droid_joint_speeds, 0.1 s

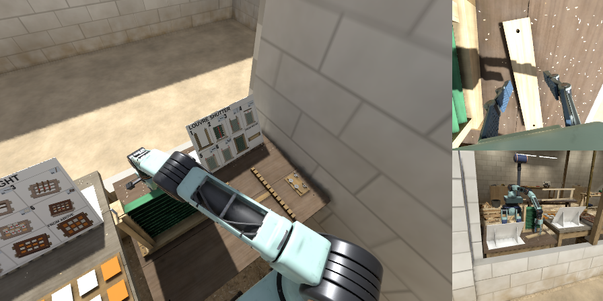R joints -24 86 -12 47 17 49 79, 636 214 54, -1 1 -100, 92 39 0, 76. Torso joints 453. Base. Camera 112 182 948, 50 -34 -79, -54 -84 1

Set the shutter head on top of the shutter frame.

[-0.11, -0.05, -0.10, 0.16, 0.06, -0.10, 0.40, 0.45, 0.000, 0.000, 0.000, 0.00]
